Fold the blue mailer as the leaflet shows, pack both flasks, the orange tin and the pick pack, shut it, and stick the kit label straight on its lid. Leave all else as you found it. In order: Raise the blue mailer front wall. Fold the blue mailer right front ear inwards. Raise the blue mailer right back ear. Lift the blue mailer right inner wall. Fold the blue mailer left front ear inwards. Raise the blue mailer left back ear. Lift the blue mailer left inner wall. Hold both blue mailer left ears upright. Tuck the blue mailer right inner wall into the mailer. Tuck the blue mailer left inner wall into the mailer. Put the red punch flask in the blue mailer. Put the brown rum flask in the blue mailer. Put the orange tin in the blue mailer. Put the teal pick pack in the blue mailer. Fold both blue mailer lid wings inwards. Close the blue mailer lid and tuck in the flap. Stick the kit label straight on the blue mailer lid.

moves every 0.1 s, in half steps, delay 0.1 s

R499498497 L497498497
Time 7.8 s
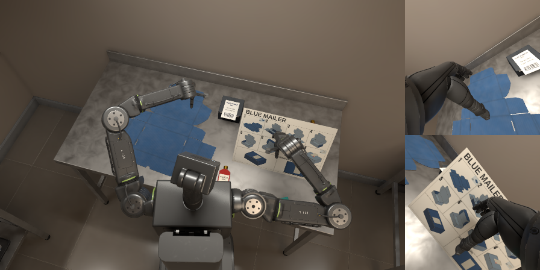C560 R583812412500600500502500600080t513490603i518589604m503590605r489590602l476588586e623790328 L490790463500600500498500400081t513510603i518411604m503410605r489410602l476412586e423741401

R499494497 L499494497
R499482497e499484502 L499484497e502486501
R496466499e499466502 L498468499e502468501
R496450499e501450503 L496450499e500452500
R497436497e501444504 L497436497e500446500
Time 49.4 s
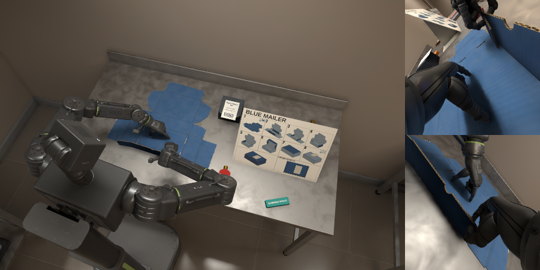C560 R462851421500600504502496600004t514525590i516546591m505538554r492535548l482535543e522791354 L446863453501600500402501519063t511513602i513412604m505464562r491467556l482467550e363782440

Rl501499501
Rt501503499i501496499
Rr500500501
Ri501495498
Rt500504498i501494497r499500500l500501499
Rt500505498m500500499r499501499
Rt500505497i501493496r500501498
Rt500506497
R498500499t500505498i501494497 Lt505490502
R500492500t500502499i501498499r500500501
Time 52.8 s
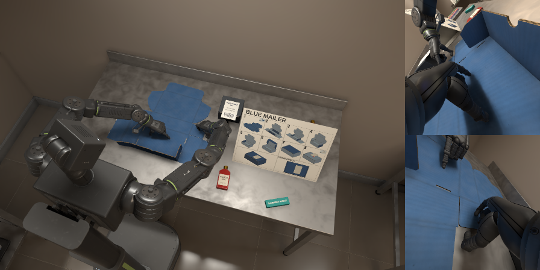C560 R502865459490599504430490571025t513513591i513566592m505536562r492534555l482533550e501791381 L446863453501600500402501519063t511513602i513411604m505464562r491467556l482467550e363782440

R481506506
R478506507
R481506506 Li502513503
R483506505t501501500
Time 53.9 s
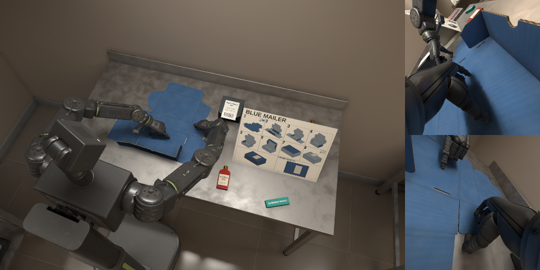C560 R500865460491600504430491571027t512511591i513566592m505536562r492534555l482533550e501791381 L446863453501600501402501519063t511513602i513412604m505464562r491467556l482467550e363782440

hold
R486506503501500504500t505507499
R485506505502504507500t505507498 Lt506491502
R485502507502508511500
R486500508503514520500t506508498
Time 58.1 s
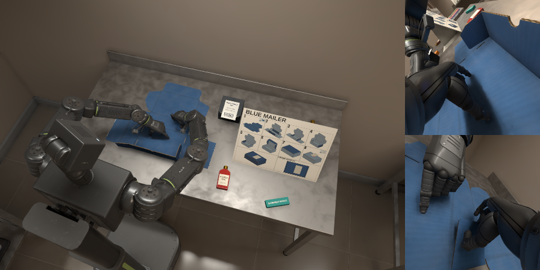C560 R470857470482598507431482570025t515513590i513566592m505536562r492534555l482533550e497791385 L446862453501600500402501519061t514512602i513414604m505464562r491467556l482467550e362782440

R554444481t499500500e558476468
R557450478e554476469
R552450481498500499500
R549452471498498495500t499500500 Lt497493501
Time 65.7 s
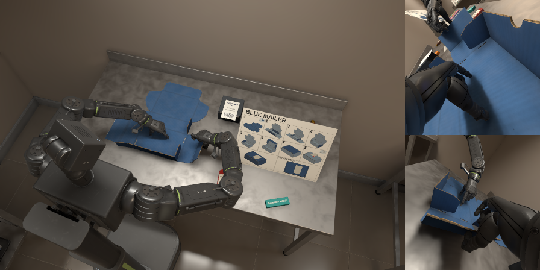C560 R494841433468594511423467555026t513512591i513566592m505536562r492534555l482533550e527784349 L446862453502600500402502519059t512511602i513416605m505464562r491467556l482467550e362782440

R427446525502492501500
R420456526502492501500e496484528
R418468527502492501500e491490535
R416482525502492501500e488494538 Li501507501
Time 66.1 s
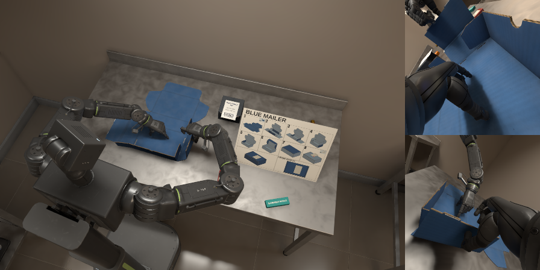C560 R481833437468594510421467551025t513513590i513566592m505536562r492534555l482533550e526781353 L446862453502600500402502519058t512511602i513417606m505464562r491467556l482467550e362782440

R418494526502494501500t501501500
R425504524
R435516521
R446528519
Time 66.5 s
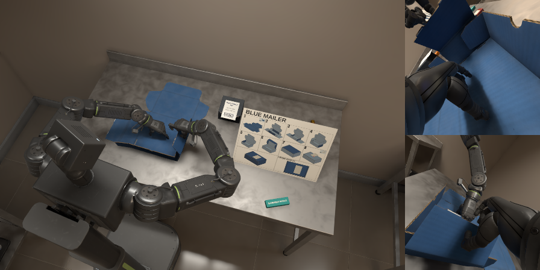C560 R468833441467594510419467549024t514514590i513566592m505536562r492534555l482533550e523782359 L446862453502600500402502519059t512511602i513416605m505464562r491467556l482467550e362782440

R466526511 Li501508502
R497504503
R529484491t500499500
R555474484t499499500
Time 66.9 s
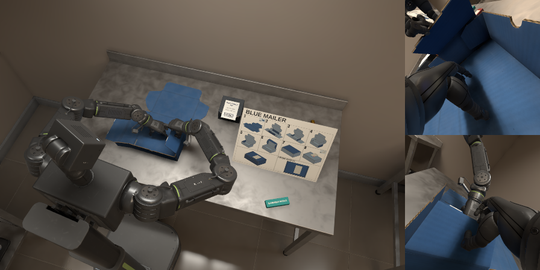C560 R465834442467594510420467549025t514514590i513566592m505536562r492534555l482533550e522784361 L446862453502600500402502519058t512511602i513416605m505464562r491467556l482467550e362782440

R570480479500502500500
R581490476500504500500e523484461
R581498476497506501500t500500501
R578502478497506501500
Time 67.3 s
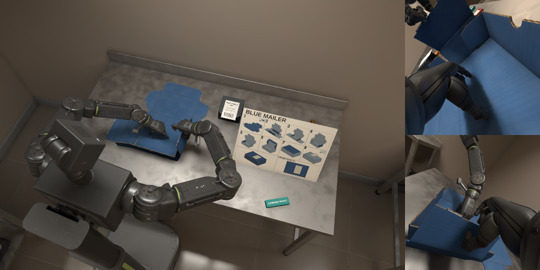C560 R478832438467594511421467551025t513513590i513566592m505536562r492534555l482533550e526781354 L446862453502600500402502519059t512511602i513416605m505464562r491467556l482467550e362782440

R569496480497506501500t501500500
R557480483497504501500t500501500
R543472488498504499500
R524478494
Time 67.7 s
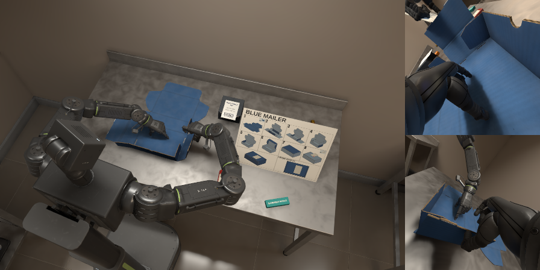C560 R488829435467594511422467553025t514513591i513566592m505536562r492534555l482533550e528779349 L446862453502600500402502519059t512511602i513416605m505464562r491467556l482467550e362782440

hold
hold
hold
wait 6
R486502503499498497500t500497500i500503500 L497504497499498504500
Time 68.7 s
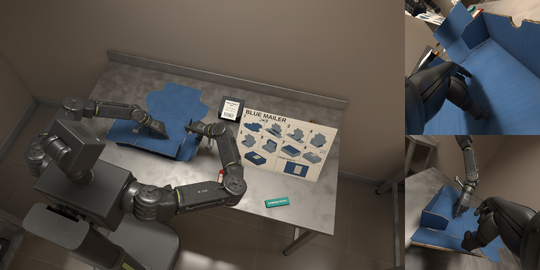C560 R490828435468594511422467554025t513513591i513566592m505536562r492534555l482533550e529778348 L446862453502600500402502519059t512511602i513416605m505464562r491467556l482467550e362782440

R470504506498496493500t499492504i499508505 L497476497499496504500
R447504511498494489500t499488509i499513511 L497436501501494504500e491442520
R428502510499492485500t500486512i500516512e495486532 L495398502501492503500t501500501e483414524
R418500508501492481500t502484508i501512506 L482378496502488501500t498502501i499492498
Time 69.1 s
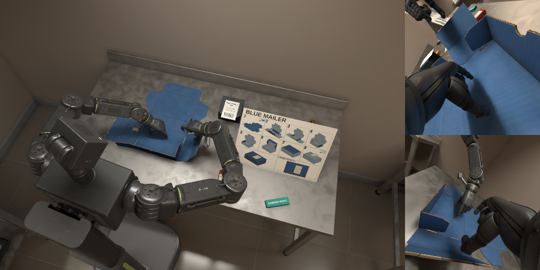C560 R483829437472596508419472552045t513501600i512582603m505536562r492534555l482533550e528778351 L446854453500600500401500517051t516507603i514424607m505464562r491467556l482467550e360774442

R416502510501492481500t502488503i501507501 L466384488500482500500t497503500i499488497
R417506512499492480500t499494500 L437416473501474496500t498502499
R416512514498492482500i500503499 L409454456501468492500i500495499
R420518515496494482500 L390484441500464487500
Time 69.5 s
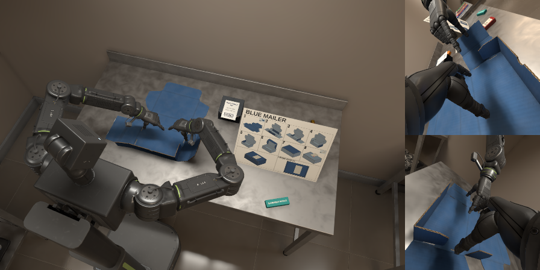C560 R469830438483598507414482548060t513490603i513588604m505536562r492534555l482533550e526776360 L438839450502600502400502503060t513510603i513412604m505464562r491467556l482467550e349758444

R422526516496496482500 L384498432499462485500
R426534516494496481500e463496567 L383504430499462485500
R432544516494498483500e458498568 L384506434501460485500
R443552515493500485500 L383506436503460486500
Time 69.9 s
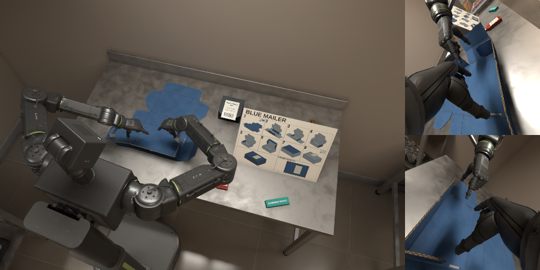C560 R457836441493600503412493546060t513490603i513589604m505536562r492534555l482533550e520775370 L418839439510599504402510481060t513510603i513412604m505464562r491467556l482467550e323766434

R454562515494500487500 L382506438505460487500
R467568509 L382506438505460487500
R479574505498500495500 L387506437503462486500
R490578498 L401506445502466488500
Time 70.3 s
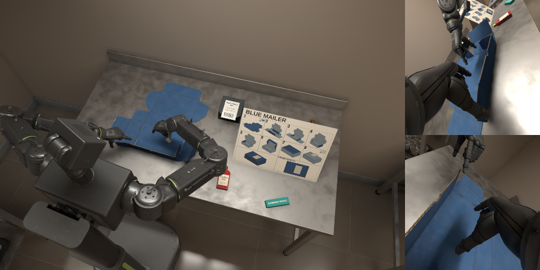C560 R450847443499600500411499546060t513490603i513589604m505536562r492534555l482533550e513779377 L399840429516598509411519459060t513510603i513412604m505464562r491467556l482467550e302771415

R496578499 L421504454502474490500
R501568498 L453504472502484494500
R503554499 L478502485
R503534499
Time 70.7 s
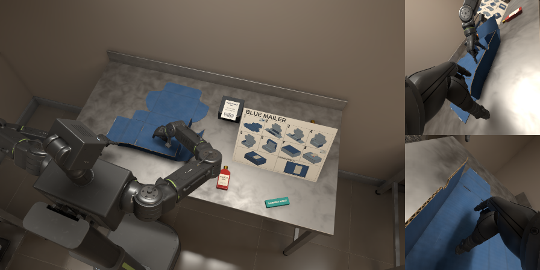C560 R450859444500600499411500546060t513490603i513589604m505536562r492534555l482533550e509786378 L389840423520597513417523449060t513510603i513412604m505464562r491467556l482467550e295767406

hold
R501504498503500499500
hold
R501498496
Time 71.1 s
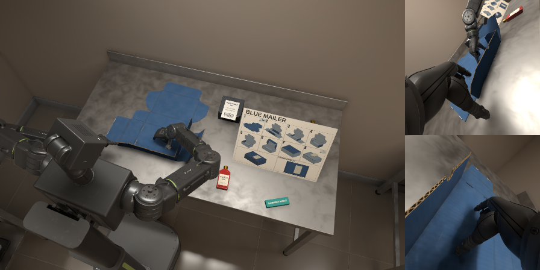C560 R450861444500600500411500546060t513490603i513589604m505536562r492534555l482533550e508787378 L389840423520597513417523449060t513510603i513412604m505464562r491467556l482467550e295767406

hold
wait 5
R499506497
R498518499
R498520499
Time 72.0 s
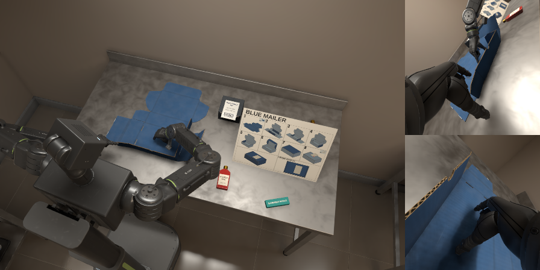C560 R450862443500600500411500546060t513490603i513589604m505536562r492534555l482533550e508788378 L389840423520597513417523449060t513510603i513412604m505464562r491467556l482467550e295767406

hold
hold
hold
Rt500502501
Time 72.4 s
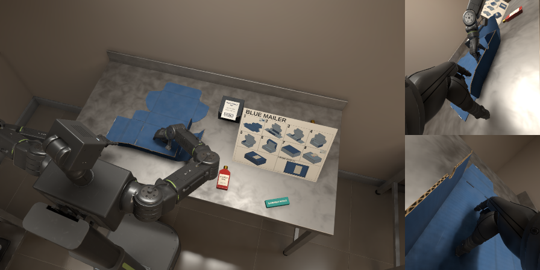C560 R450862444500600501411500546062t512488603i512589604m505536562r492534555l482533550e507789378 L388840423520597513417523449060t513510603i513412604m505464562r491467556l482467550e295767406

R501514496t500503501 L502502501t500495502i500502501
R501518496 L500528500t500492501i500505501
R503520497 L502560501i499505501
R503524497t501504501 L501584503t500496500i499504500
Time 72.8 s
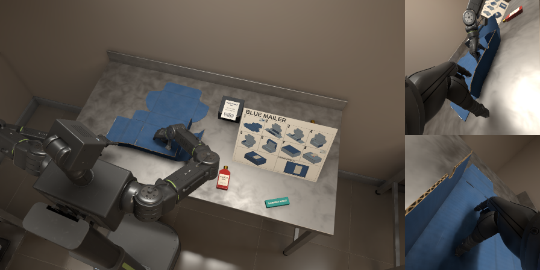C560 R450863444500600501411499546062t512488603i512589604m505536562r492534555l482533550e507789378 L389843423520597513417523449052t513504604i513416605m505464562r491467556l482467550e296769407

L500588506t500492501i500508501m500500499r500500499l500500499
R503524497t501504502 L496568524500496500500t499500500i500501500m500499500
Ri501499500 L492540544500490500500t500501499i500499498
Rt501505502 L496516563500486500500i500497498m500500501e512504515
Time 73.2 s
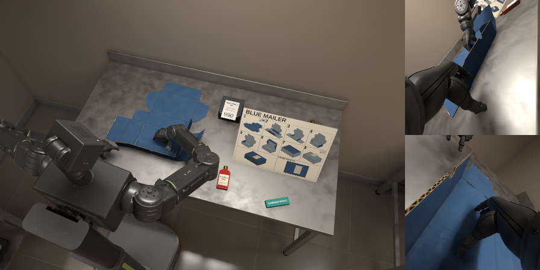C560 R450863444500600501411499546062t512488602i512589604m505536562r492534555l482533550e507789378 L388856425520597513418524448045t513500605i513421606m505463562r491467555l482467550e299776409

R503526497 L507504569500484500500l500500501e518504521
Rt501506502 L523500570500484500500e526510529
Rt502506502i501498501 L539500568500484500500e534518534
Rt501507502 L556494557497484503500
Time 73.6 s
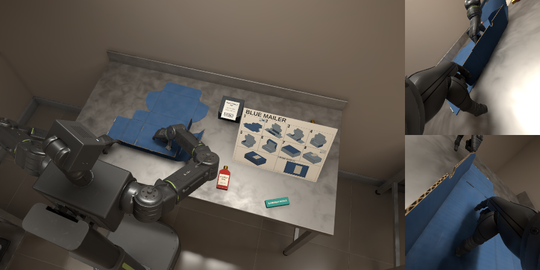C560 R450863444500600501411499546063t512487602i513590603m505536562r492534555l482533550e507789378 L389857437519597515423524441047t513501603i513420604m505463563r491467555l482467550e303778413

L569488544493482508500
R501526496t501508502i501497501 L577480528489482513500
L579476512488484517500
Rt501509503 L575476498486486516500
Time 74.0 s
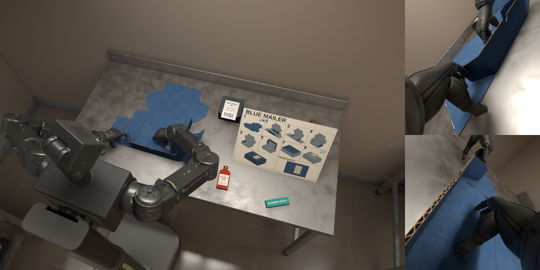C560 R450863444500600501411499546063t513487602i513590603m505536562r492534555l482533550e507789378 L400856444513598512429518432047t513501603i513421604m505463563r491467555l482467550e313781422

Ri501496501 L567478486486488516500i500498500
Ri501495502 L546486485i500498500
Rt501510503i501493502 L525492490495496507500i500498500
Ri501491503
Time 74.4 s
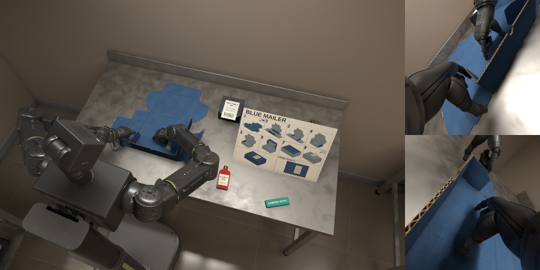C560 R450863444500600501411499547062t513488603i513590603m505536562r492534555l482533550e507789378 L410852442505600505432507427048t513501603i512419604m505463563r491467555l482467550e322783428

Ri501490503
Rt501511503i501489503 L499500502
Ri501488503
Ri501487503 Li500502498
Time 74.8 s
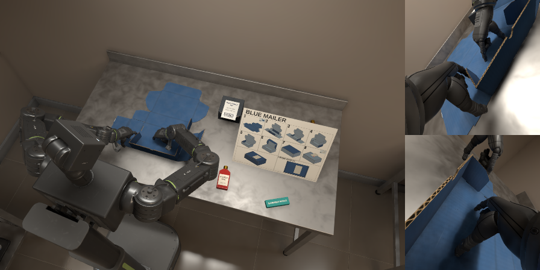C560 R449863444499600501411499547062t513487603i513589603m505536562r492534555l482533550e507789378 L411852441504600505433506426048t513501603i512418604m505463563r491467555l482467550e322783428

Rt501512503i501486503 L505500498t499496495i500506494e506496507
L513498494500498500500t499496494
Rt501513504 L519498490499496502500t500496494i501504494
R504526495t501514504i501487503 L521498489497494501500t500495494i500504494
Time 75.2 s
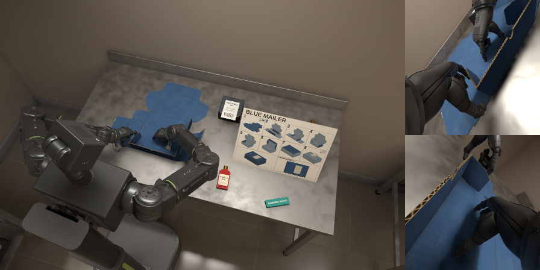C560 R449863444499600501411499546063t513487602i513589604m505536562r492534555l482533550e507789378 L411852441504600505433507426041t512498599i512425599m505463563r491467555l482467550e324783429

Rt501515504 L522498487t500495494i500504494
L522498487497496501500t500495495i500504496
Rt501515504 L522498487499496502500t500496497i501504498
Rt501516504 L523498485499494502500t501496499i501504499
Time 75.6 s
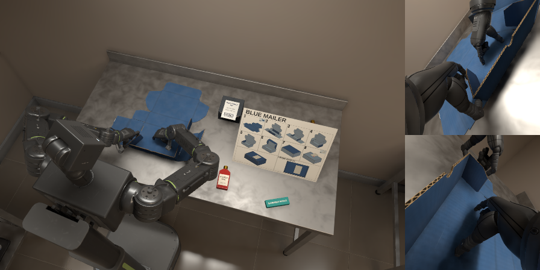C560 R449863444499600501411499546062t513487603i513589603m505536562r492534555l482533550e507789378 L415851439503600504435505424032t512492592i513431592m505463563r491467555l482467550e327785430

L524498486499494502500t500501500
L524498487t500501500i501505500
Rt500517504 L521498489497496501500i501505500
L519498488497496501500i500505500
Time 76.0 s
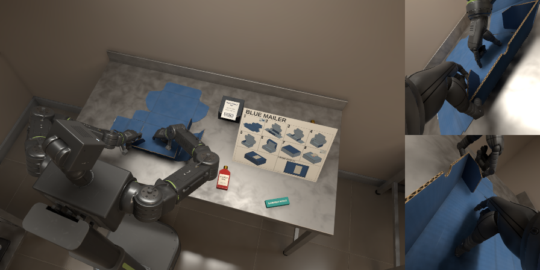C560 R449863444499600501411499547062t513488603i513589603m505536562r492534555l482533550e507789378 L419851436502600504438504422029t513491592i514436592m505463563r491467555l482467550e332788431

L514498492i500505500
Lt500497500i500502499m500500499
Rt500518504 Lt501494499i501504498m500500497r500499498l501500498
Lt500495500r500500497
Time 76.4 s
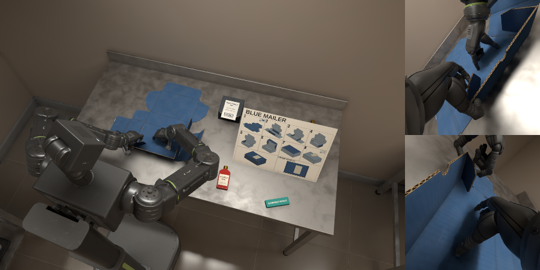C560 R449863444500600501412499547062t513488603i513589603m505536562r492534555l482533550e507789378 L421851435502600503439503421026t513490592i514440591m505463562r491467555l482467550e334788432

Lt500495499i500504500m500500497l501500498
Li500503500m500500497r500500498l500500498
Rt500519504 Lt501496499i500503500r500500498l500500498
Lt501496499i500504499m500500497r500500498l500500498
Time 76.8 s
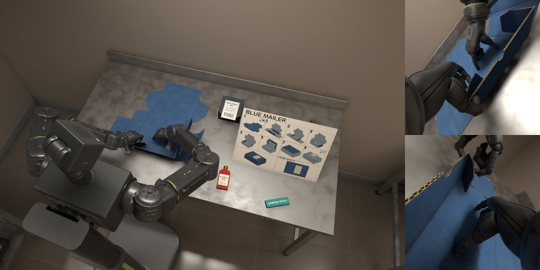C560 R450863444500600501412499547062t513488603i513589603m505536562r492534555l482533550e507789378 L421851435502600503439503421019t512485591i514444591m505463558r492466552l482467547e334788432

Ri500486503 Lt501496499i501504499r500499498l501499498
Lt501496499i501504499m500500498
Li501504499m500499498r500499499l500499499
Rt501519504 Lt500497499i500504499r500499499l500499499
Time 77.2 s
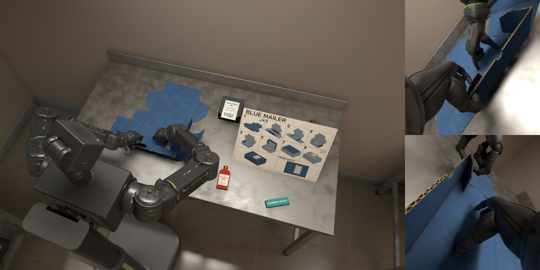C560 R450863444500600501411499547062t512488603i513590603m505536562r492534555l482533550e507789378 L421851435502600503439503421013t514481590i515447590m506463555r492466550l482466545e334788432

Rt501520504i501486504 Lt500497499i500504500
Lt500496499m500500499r500499499l500500499
Li501504500r500499498l500500499
Lt501496499i501504499
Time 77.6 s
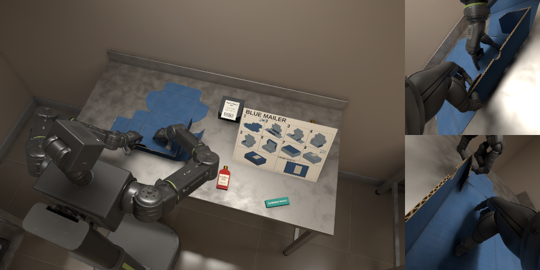C560 R450863444500600501411500547061t513489603i513590603m505536562r492534555l482533550e507789378 L421851435502600503439503421009t514478590i515451591m506462554r492465549l482465544e334788432

Rt501520504 Li501504499
Lt501496499i500504499l500500499
Lt500498500
Lt500498500r500500501l500500501
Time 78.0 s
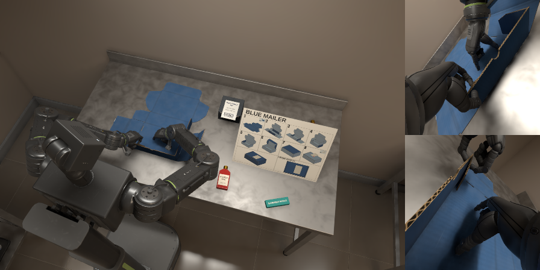C560 R450863444500600501411500547061t513489603i513590603m505536562r492534555l482533550e507789378 L421851435502600503439503421004t515474590i516454591m506463553r492464548l482465544e334788432

Lt500497499i500504499m500500501
Li501504499
Rt501521504 Lt500497499i501505499
Li501505498
L502498501t500498499i500503499
Rt501520504 L499490502t500499500i500500499
L499476504500502500500t500501500i500499500
L498460506500504500500t500502500i500498500
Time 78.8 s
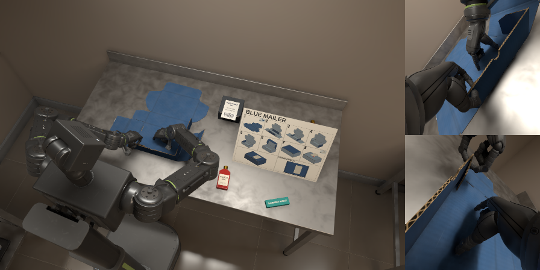C560 R450863444500600501411500546061t513489603i513590603m505536562r492534555l482533550e507789378 L420850435502600503439503421004t515475591i516453592m506463554r492464548l482465544e333788432

L495452515500510500500t500502500i500497500e483462511
L491456535500518500500t499503500i499496500e473452509
Rt500519504 L489470560499528497500t499507501i499490500m500501503r500500501l500500501e464444506
L486490584499534497500t498511500i498486500m500500505l500500502
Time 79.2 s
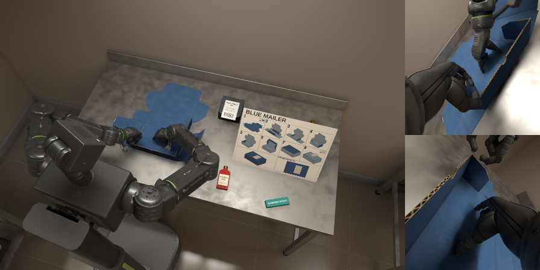C560 R450863444500600501411500546061t513489603i513590603m505536562r492534555l482533550e507789378 L420842438502600503433504426010t514478591i515449592m506463554r492464548l482465544e329780433

L485504599498540495500t498510500i498487500m500501506r500502504l501502504
Ri500486503 L483512605498542495500t500504499r500501503l500501503
L484514607498542495500m500500503
L485514605498542495500r500500502l500500501
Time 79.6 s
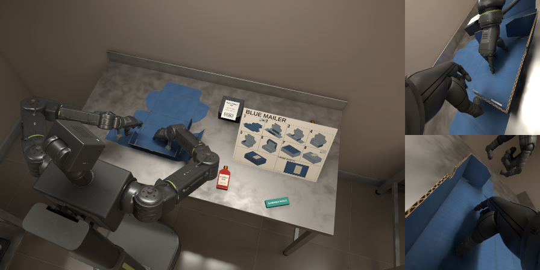C560 R450863444500600501411500546061t513489603i513589603m505536562r492534555l482533550e507789378 L417843454504600500418504443026t513488591i513435592m506464561r492466552l482467548e326772434

L485512605500542494500l501500501
L486510603502538494500
L486508601504534495500r500500502l500500501
L489514600501534496500
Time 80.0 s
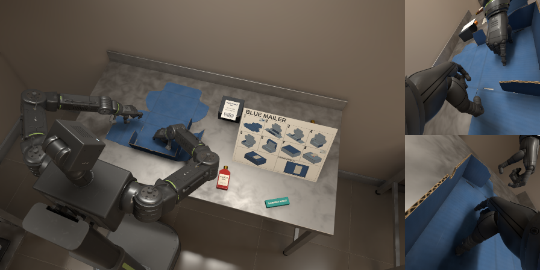C560 R450863444500600501411499546061t512489603i513589603m505536562r492534555l482533550e507789378 L414845471507600498407506465026t514487591i513435592m506463562r492466554l482467549e332766438

L488524598499538496500
L486552578500534494500
L490580552500524494500
L490592526
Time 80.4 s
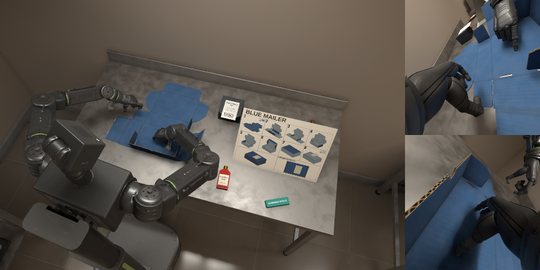C560 R450863444500600501411499546061t513489603i513589603m505536562r492534555l482533550e507789378 L412850486509600497402508484026t514487591i513435592m506463562r492466555l482467550e340780438

L494586511
L497564503
L502544501
L507524498
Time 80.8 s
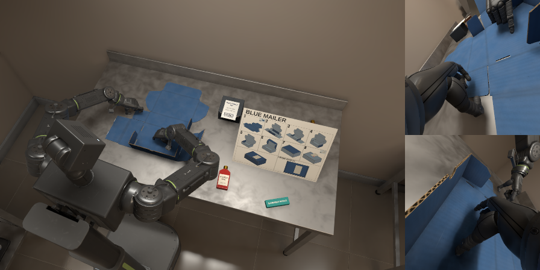C560 R450863444500600501411499546061t513489603i513589603m505536562r492534555l482533550e507789378 L411863488510599496401510487026t514487591i513435592m506463562r492466555l482467550e347789436

L512512496
Rt501519504 L517504495
L519504494
Ri501486504 L519504494e511492506
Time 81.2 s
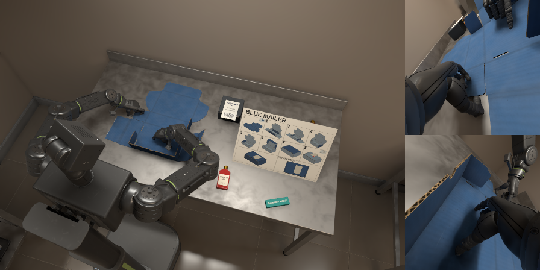C560 R450863444500600501411499546061t512489603i513589603m505536562r492534555l482533550e507789378 L412865488510599497401509487026t513487590i513435592m506463562r492466555l482467550e348789436

L519504494t500499500e511496504
L518504496
Lt502496500
Lt502495499
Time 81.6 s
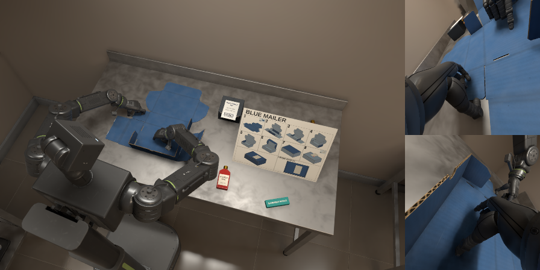C560 R449863444500600501411499546061t512488603i512588604m505536562r492534555l482533550e507789378 L413865487509600497401509487029t511490591i513435592m506463562r492466555l482467550e349788436

Ri502487503 Lt503494499
Lt503493498
Lt504493498
L512506496499500497500t504492498
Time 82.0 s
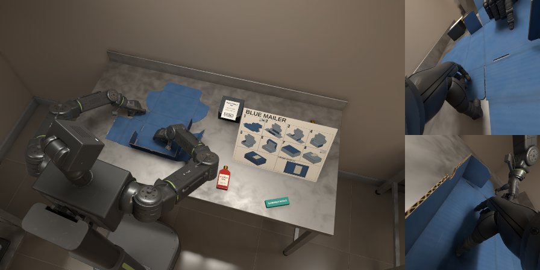C560 R449862444500600501412499547061t513488603i512588604m505536562r492534555l482533550e507789378 L414865487509600497401509487028t511490591i513435592m506463562r492466555l482467550e349788436

L514504497498500495500t505493498
L512500496496500488500t506492498
L512498496494500481500t506492497
L512494496492500476500t506492497
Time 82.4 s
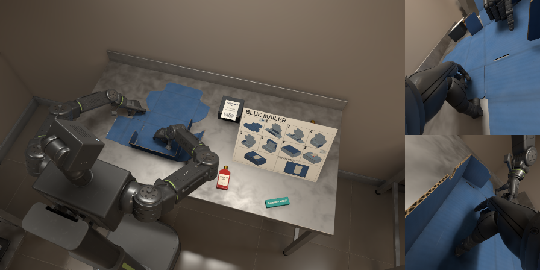C560 R450862444499600501412499547061t513488603i512588604m505536562r492534555l482533550e507789377 L414865488514599496402513487027t511488591i513435592m506463562r492466555l482467550e349790435

L512492496490500475500t507492497
L513488494490500475500t507493496
Ri503488503 L513486494490500475500t508493496
L514484492492500476500
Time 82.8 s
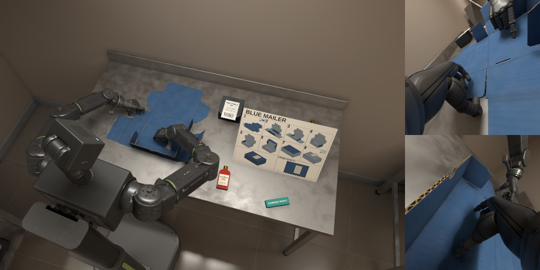C560 R450862444499600501412499547061t514487603i512587604m505536562r492534555l482533550e507789377 L414863488528596491404526487025t511486590i513435592m506463562r492466555l482467550e350793434

Rt499520504 L515480493491498473500
L518474492490498475500e498522487
Rt498520504 L523468489492498480500t507497499e491518488
L530464488t507499499e483508494
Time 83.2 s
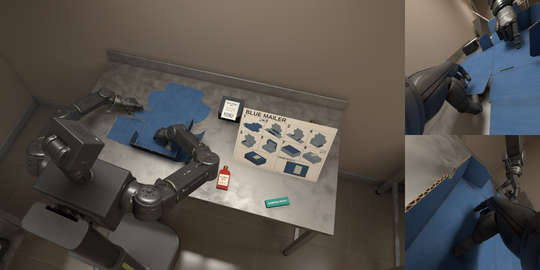C560 R450862444499600502412498547061t514487603i512587604m505536562r492534555l482533550e507789377 L414858488540591487409538485021t513483588i513435592m506463562r492466555l482467550e349795432

Rt498520504 L538464484499500497500t506500500
Rt497519504 L545466482502500505500t505501500
L550470480502500511500t505502501
L552476479504500512500t504504502
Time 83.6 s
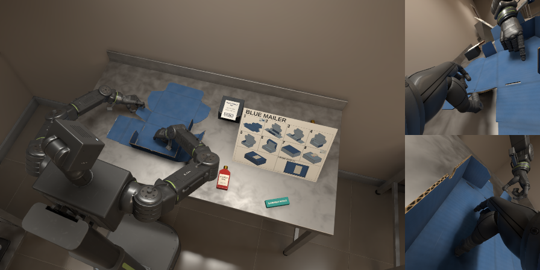C560 R450862444499600501412498547061t513487603i512587604m505536562r492534555l482533550e507789377 L420850486539591488408537485020t515481588i513435592m506463562r492466555l482467550e345793433

Rt497518504 L551482478t504505502
Ri504488503 L550490480t502506503
L550498480t502506503
Ri504488503 L551502482500500500500t501505502
